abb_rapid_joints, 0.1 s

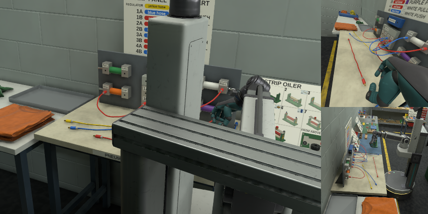R joints -16 100 32 37 -86 -30, 510 269 153, -38 16 -91, 55 83 -8, 6, tips 18 30 104, 18 66 105, 6 36 86, -9 31 78, -18 32 70. Torso joints 574. Base. Camera -652 -130 719, 80 46 -38, 51 -86 4
MoveAbsJ [-15.8,99.5,31.9,36.5,-86.2,-30.1], vmax, fine, tool0;
g_MoveTo 6.3;
Set_thumb [17.7,29.6,104.0];
Set_index [18.2,65.5,104.9];
Set_middle [6.1,36.2,86.2];
Set_ring [-8.7,31.4,78.3];
Set_little [-17.9,32.0,69.7];
Set_torso [574.3];
Set_base [0.0,0.0,0.0];

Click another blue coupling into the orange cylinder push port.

MoveAbsJ [-15.8,99.5,32.0,36.5,-86.2,-30.1], vmax, fine, tool0;
g_MoveTo 5.8;
Set_index [18.1,65.3,104.8];
Set_middle [5.8,36.0,86.4];
Set_ring [-9.1,31.5,77.8];
Set_little [-17.5,32.5,70.1];
Set_base [5.7,-37.4,0.0];
